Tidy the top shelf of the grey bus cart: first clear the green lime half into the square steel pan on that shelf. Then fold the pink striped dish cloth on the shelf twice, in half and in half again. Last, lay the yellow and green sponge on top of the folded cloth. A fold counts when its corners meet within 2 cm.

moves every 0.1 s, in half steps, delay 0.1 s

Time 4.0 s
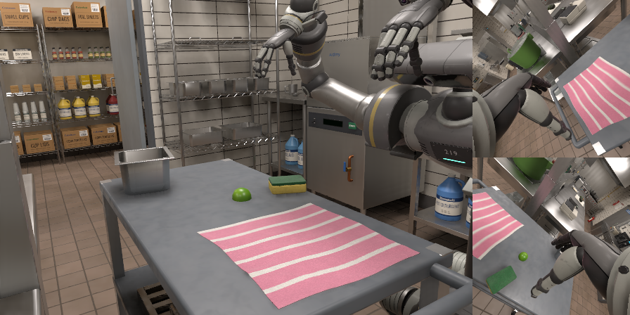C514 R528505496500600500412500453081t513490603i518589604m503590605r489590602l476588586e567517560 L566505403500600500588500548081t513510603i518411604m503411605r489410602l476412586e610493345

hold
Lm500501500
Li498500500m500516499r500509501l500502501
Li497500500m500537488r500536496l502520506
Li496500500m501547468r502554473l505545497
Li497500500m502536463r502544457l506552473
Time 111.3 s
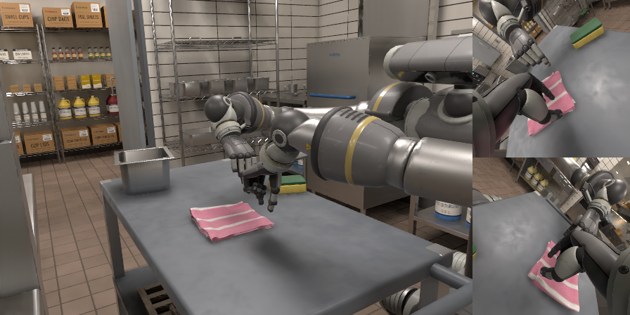C514 R504568463504600493547491412012t513522604i513557605m506536562r492534555l482533550e539544541 L512570431497600506547507412013t513478604i513443605m505463562r492466555l483468550e581538355

R502500485500518500500t500495500i500505500 L518486476500496500500e518484474
R506500478502528501500t500495500i500505500 L527478462498494499500
R507500473502534501500 L533474454498492499500
R507500471502538501500 L536470449498490499500
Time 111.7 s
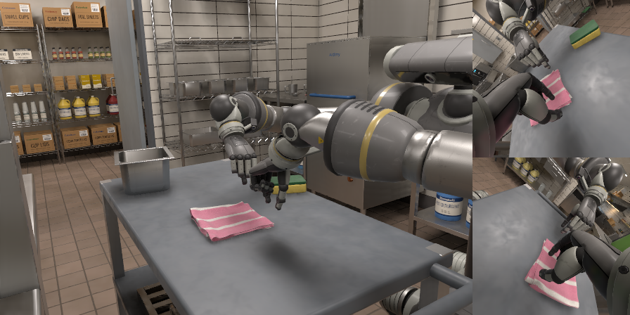C514 R505568460503600493533493406019t512517604i513562605m505536562r492534555l482533550e540544542 L517567425497600505550506414013t513478604i513443605m505463562r492466555l483468550e584535351

R508502469502538499500e506490509 L537472446498490499500
R508502469502538499500 L536472451499490498500
R507502471502538501500 L535472453499490498500
R507504471501538502500 L536476455498488499500e543478468
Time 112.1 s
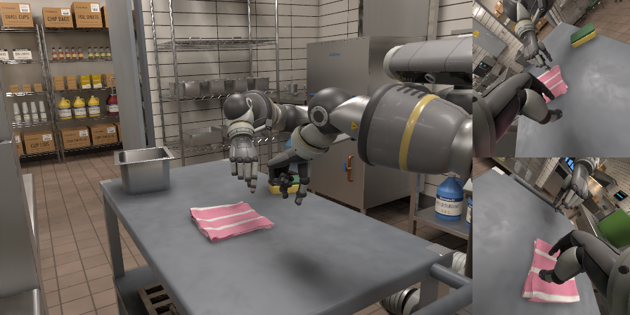C514 R506568453501600494505494400020t512517604i513562605m505536562r492534555l482533550e541543544 L525560414497600504557505418013t513478604i513443605m505463562r492466555l483468550e593532341

R507504473500540500500 L535478460498486499500e544476470
R507506473500540500500 L536480463499486498500e542482472
R507508473502538499500 L534484464499486498500
R507508473502538499500 L534484464499486498500
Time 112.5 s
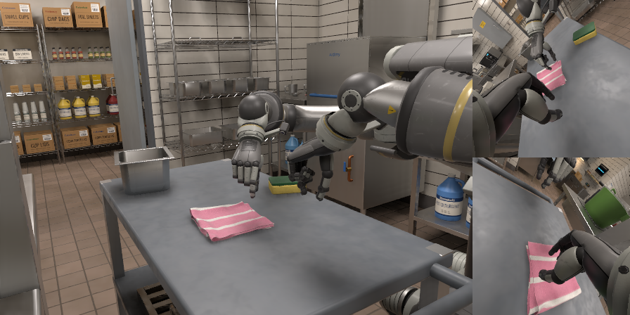C514 R508569447498600495476495403020t512517604i513562605m505536562r492534555l482533550e540542543 L532556405498600502565503424013t513478604i513443605m505463562r492466555l483468550e603528334

R508508475500538500500 L534482466498486499500
R508508475500538500500 L535484468498484499500
R506508476501540498500 L533486468499484498500
R505508474501540498500 L533486468499486498500
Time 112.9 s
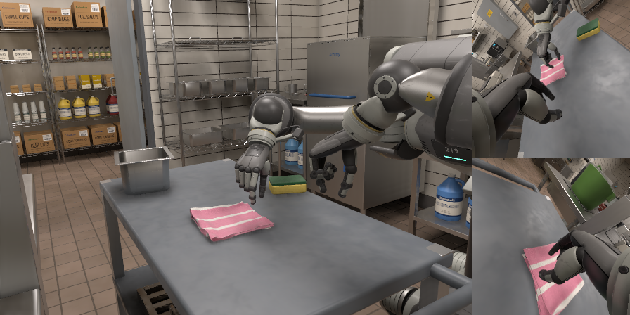C514 R509571442498600497450496414020t512517604i513562605m505536562r492534555l482533550e538543540 L540552397498600501574502432013t513478604i513443605m505463562r492466555l483468550e612526329

R506508476500538500500 L533484468499486498500
R508508477500538500500e476500465 L535484468499484498500e546486487
R508510475502538499500 L535484468499484498500
R506514476502536499500 L531484469499486498500
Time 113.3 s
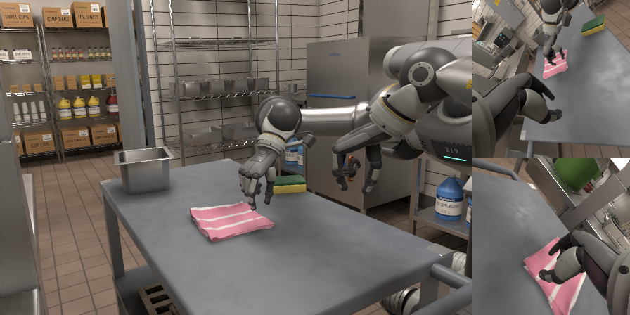C514 R510572436498600498427497432020t512517604i513562605m505536562r492534555l482533550e533544533 L547549390499600501581501441013t513478604i513443605m505463562r492466555l482468550e621524325

R504520478500532500500 L526488472499488498500
R503528487500522500500 L518492483
R503532495500510500500 L509496494500496500500
R502524499
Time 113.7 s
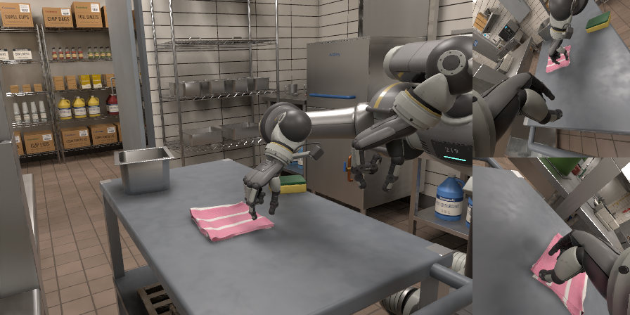C514 R511577433497600499415497448020t512517604i513562605m505536562r492534555l482533550e528546525 L552547385500600500585500447013t513478604i513443605m505463562r492466555l483468550e628523323

L499500498
hold
hold
R499506502500504500500
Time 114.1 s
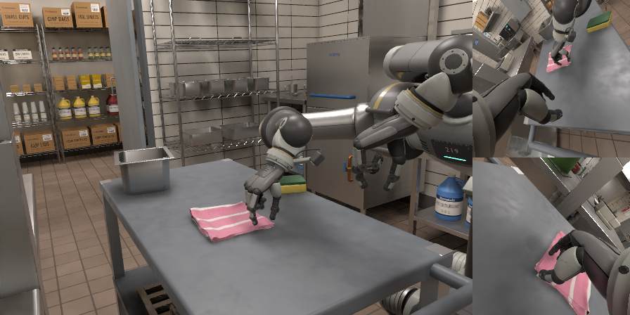C514 R511579433497600498415497448020t512516604i513562605m505536562r492534555l482533550e528548525 L552546385500600500585500448013t513478604i513443605m505463562r492466555l483468550e629523323

R499512502500508500500
R500514500500506500500
R500514500500504500500
hold
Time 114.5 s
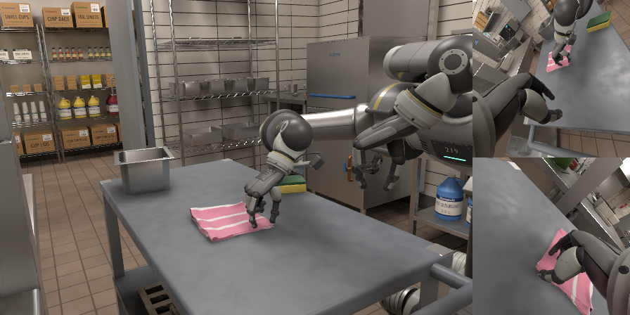C514 R511581433497600498413497451020t512517604i513562605m505536562r492534555l482533550e528549525 L552547385500600500585500448013t513478604i513443605m505463562r492466555l483468550e629523323

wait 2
R500506500
Rt500502500i499499500
Rt500505500i500496500
hold
Ri500496500
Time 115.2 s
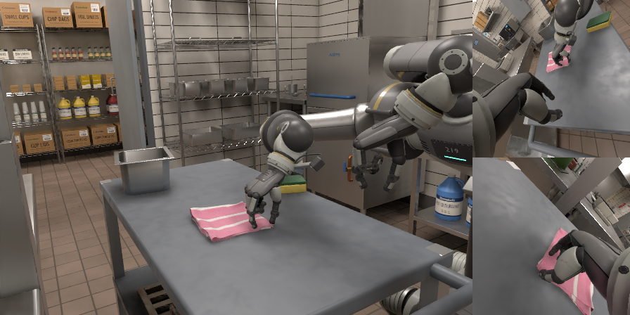C514 R511582433497600498412496452018t512518604i512562605m505536562r492534555l482533550e528549524 L552547385500600500585500448013t513478604i513443605m505463562r492466555l483468550e629523323

Ri500497500
Rt501507499i501492499m500500499r500500499l500500499
Rt501513497i502486497m500500497r500500498l501500498
Rt501514496i502485496
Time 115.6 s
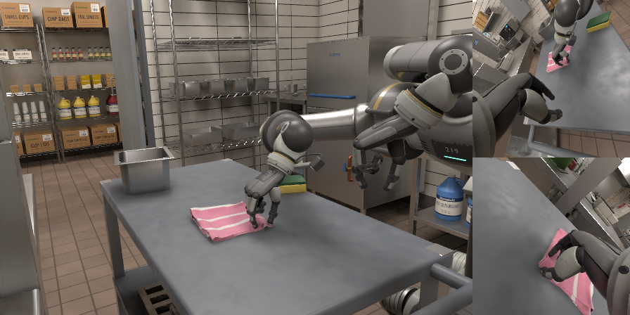C514 R511582433497600498412496452010t513524604i513557605m506536562r492534555l482533550e528549524 L552547385500600500585500448013t513478604i513443605m505463562r492466555l483468550e629523323

Rt501511497i502488497m500500497r500500498l501500498
Rt500504499i500495499m500500497r500500498l501500498
R501502502t500501500i500499500r500500498
R500496500t500500501i500501501m500500497r500500498l500500498
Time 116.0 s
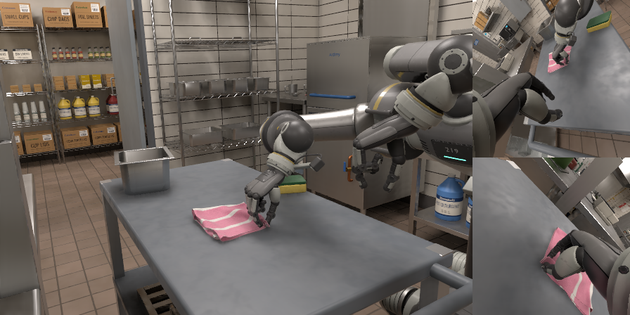C514 R511582433497600498412497452000t513531603i514549603m506536558r492534552l483533547e528549524 L552546385500600500585500448013t513478604i513443605m505463562r492466555l482468550e629523323

R500486500t500499501i500502501r500500498
R498474501t500499501m500501499r500501499l500501499
R501464502500498500500m500501501l500501500e498478501
R502464506501492498500m500500503r500500501l500500501
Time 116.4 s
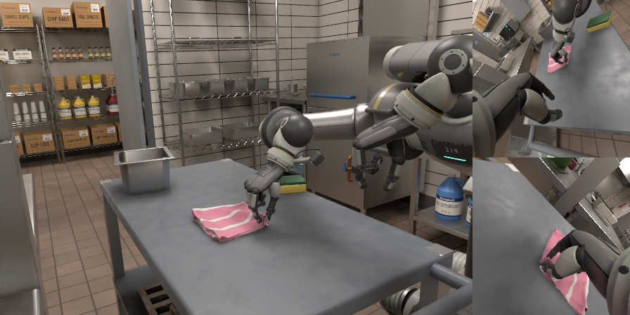C514 R511578433497600498412497452002t513529604i514551604m506537555r492534550l482533546e528548524 L552546385500600500585500448013t513478604i513443605m505463562r492466555l483468550e629523323

R503470512501488498500t499499500i499501500r500500502l500500502
R500482508t500495501i499504501m500500502
R501494504500496500500t500493501i499506501m500500502r500500502
Rl500500501
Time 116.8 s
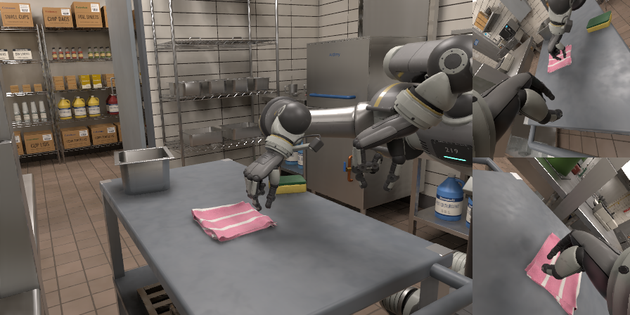C514 R512573434498600499415498447006t513527604i513553605m506537558r492535552l482534547e529544526 L552546385500600500585500448013t513478604i513443605m505463562r492466555l483468550e629523323

R500502500t500497500m500500502r500500502l500500501
R501500502l500500501
R506496513500494500500t500496500i500503500m499500502r500500502l500500501
R510488530500484500500t500493500i500507500l500500501
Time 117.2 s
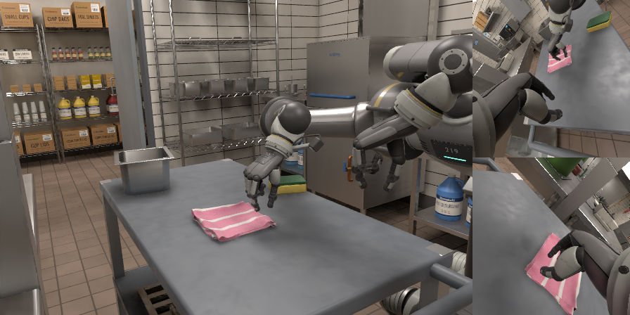C514 R512573435498600499416498446012t513522605i513557605m506537560r492534554l482534548e529544527 L552547385500600500585500448013t513478604i513443605m505463562r492466555l483468550e629523323

R517480547500474500500t500490500i500510500m500500502 L501500502
R522476560499468498500t500489500i500511500m500500501l500499501
R524474566499464498500t500488500i500511500
R525476568502464499500t500488500i500511500
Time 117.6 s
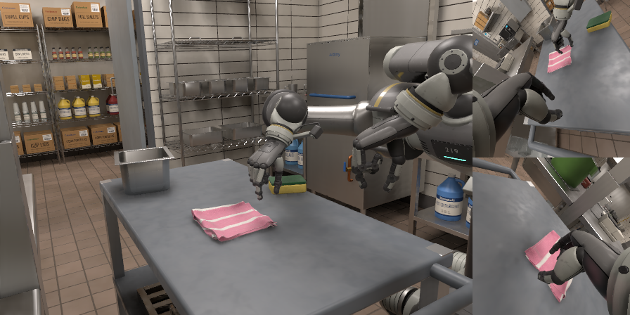C514 R516568446499600499429498430028t513511605i513568605m505536562r492534555l482533550e536542538 L552547385500600500585500448013t513478604i513443605m505463562r492466555l483468550e629523323

R524482566502464499500t500488500i500511500
R522486567500464500500t500488500i500511500
R523490568499464498500t500491500i500508500
R525492568500464500500
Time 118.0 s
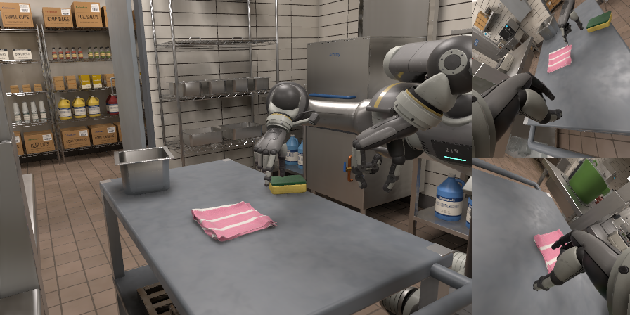C514 R521564460499600499450499413051t513496605i513583605m505536562r492534555l482533550e551538554 L552547385500600500585500448013t513478604i513443605m505463562r492466555l483468550e629523323

R524496566502464499500i500501500
R524500566502462499500
R522502567500462500500
R523502568500464500500e561496525
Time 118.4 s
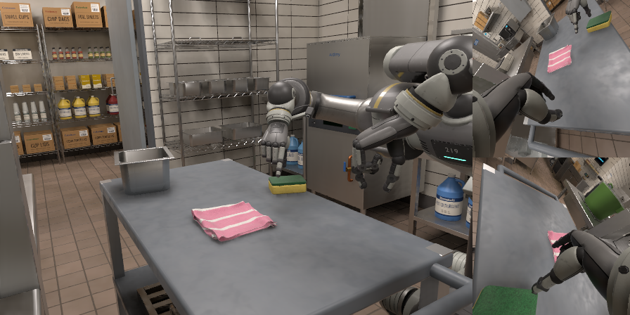C514 R527564475499600499475499403055t513494604i513585605m505536562r492534555l482533550e567535563 L552547385500600500585500448013t513478604i513443605m505463562r492466555l483468550e629523323

R524502566502464499500e551504519
R523502562502464499500
R518502551502472499500
R512500536502480499500
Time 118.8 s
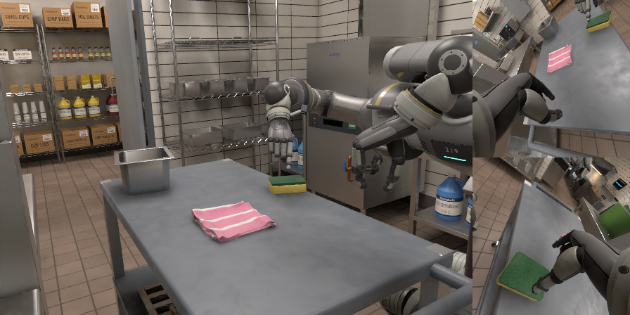C514 R532564488500600499501499400055t513493604i513585605m505536562r492534555l482533550e579535568 L552547385500600500585500448013t513478604i513443605m505463562r492466555l483468550e629523323

R507500519
hold
hold
R500500500500500500500
hold
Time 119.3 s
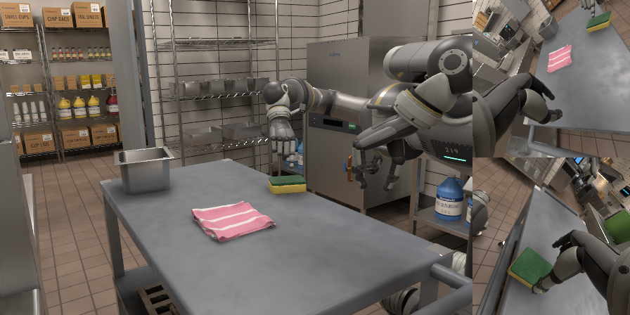C514 R533564492500600500507500400055t513493604i513585605m505536562r492534555l482533550e582535569 L552547385500600500585500448013t513478604i513443605m505463562r492466555l483468550e629523323

R500504500
R498518501
R498534501
R499544498
R499548498
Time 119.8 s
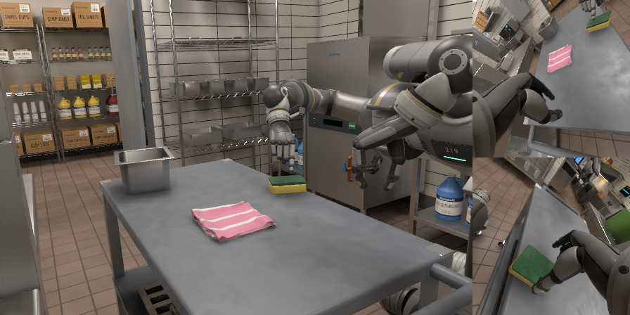C514 R533568492500600500507500400055t513493604i513585605m505536562r492534555l482533550e583534569 L552547385500600500585500448013t513478604i513443605m505463562r492466555l483468550e629523323

R498540501
R501532502
R501526502
R500522500
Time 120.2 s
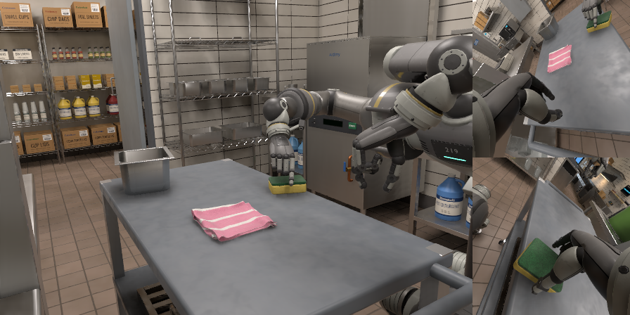C514 R533577492500600500507500400055t513493604i513585605m505536562r492534555l482533550e584534569 L552547385500600500585500448013t513478604i513443605m505463562r492466555l483468550e629523323

R500514500
hold
hold
Rt500502500i500498500
Rt500505500i500495500
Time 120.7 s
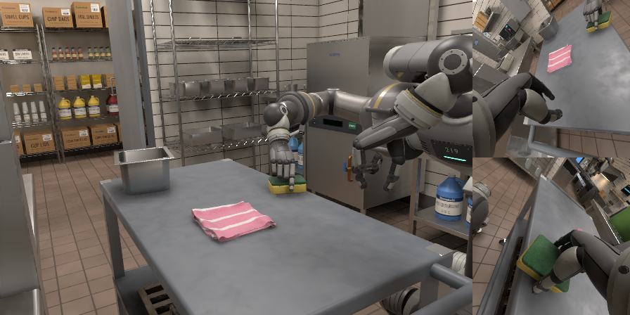C514 R533580492500600500507500400055t513494604i513585605m505536562r492534555l482533550e584534569 L552547385500600500585500448013t513478604i513443605m505463562r492466555l483468550e629523323

Rt500509500i500492500
Rt500510500i500491500
Rt500511500i500490500
Rt500502500i500496500
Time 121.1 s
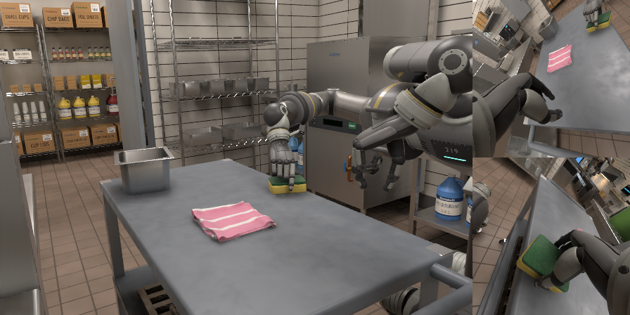C514 R533580492500600500507500400041t513503605i513576605m505536562r492534555l482533550e584534569 L552547385500600500585500448013t513478604i513443605m505463562r492466555l483468550e629523323

Rt500507500i500492500m500500498r500500499l501500499
Rt500510500i501489500m500500497r500500497l501500498
R500496500
R500476500t500510500i500491500m500500497l501500498
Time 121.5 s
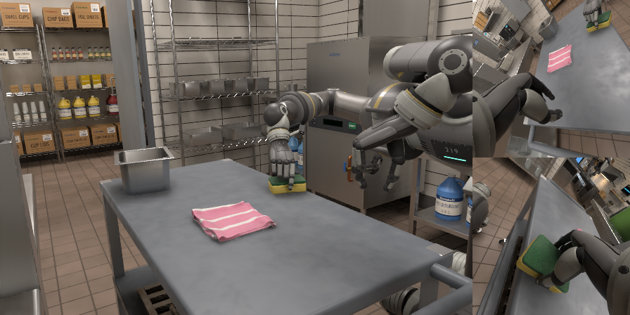C514 R533580492500600500507500400035t513507605i513571605m505537560r492534553l482533549e584534569 L552547385500600500585500448013t513478604i513443605m505463562r492466555l483468550e629523323

R498450499t500509500i500491500m500500497r500500498l501500498e496508499
R494424491t500509499r500500498
R486412479t501509499i501491499m500500497r499500498l500500498
R466434451t501509499i501491499r499500498l500500498
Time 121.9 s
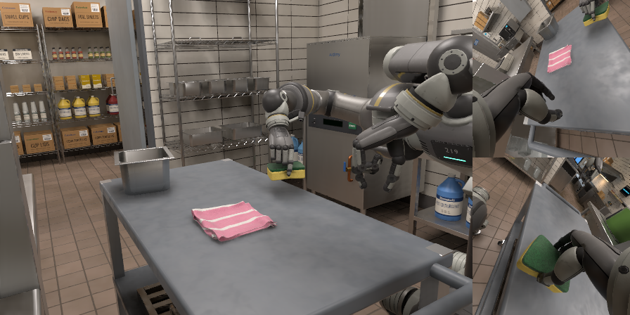C514 R532567491500600500507500400029t512510605i513568606m505537557r492534551l483533546e582535569 L552547385500600500585500448013t513478604i513443605m505463562r492466555l483468550e629524323

R447466427i501492499m500500498r500500498
R437492413t500506500i500495500m500501499r500501498l500501499
R436502410t500504500i500496500m500501500r500501500l500501500
R438502409i500497500m500500502r500501501l500501501
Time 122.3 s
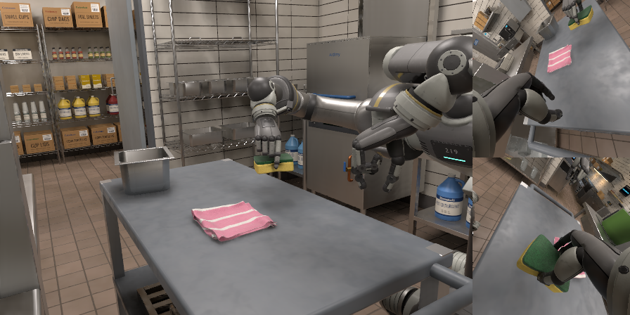C514 R520561475500600500507500400028t513511605i513567605m505537555r492535549l482533545e562536561 L552547385500600500585500448013t513478604i513443605m505463562r492466555l483468550e629524323

R436504410t500503500m500499503r500500502l500500502e409510425
R436506410i500497500m500499503r500499503l500500502
R436504410t500503500m500500503l500500502
R437508411r500500502l500500502
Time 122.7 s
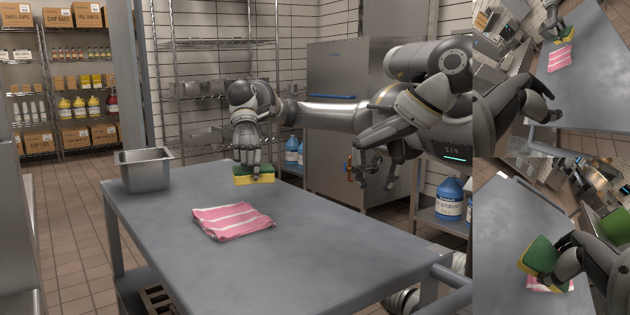C514 R507561456500600500507500400031t513509605i513569606m505536558r492534552l482533547e542539545 L552547385500600500585500448013t513478604i513443605m505463562r492466555l483468550e629523323

R440512417t500506499i500494499
R460526443t501511499i501489499r500500499l501500500
R480536472t501512499i501488499m500500497r500500498l500500498e488506478
R494526493t500510499i501491499
